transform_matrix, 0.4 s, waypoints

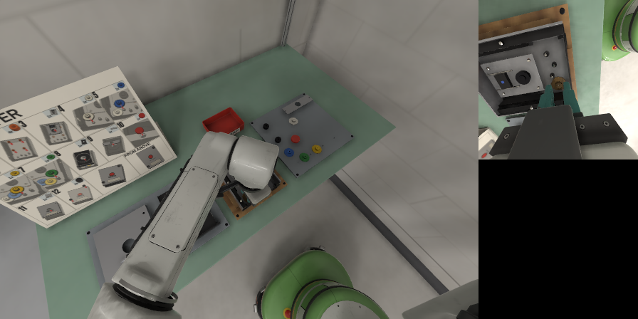R 586 63 41, 0 0 -100, -100 1 0, 22. Base. Head -34 64. Camera 493 160 542, 36 -25 -90, -57 -82 0
matrix: -0.013 -1.000 0.002 0.586 -1.000 0.013 0.002 0.063 -0.002 -0.002 -1.000 0.041; gripper: 0.022
base: 0.000 0.000 0.000
head: -0.602 1.119

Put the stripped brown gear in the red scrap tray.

matrix: -0.012 -1.000 0.002 0.585 -1.000 0.012 0.002 0.065 -0.002 -0.002 -1.000 0.018
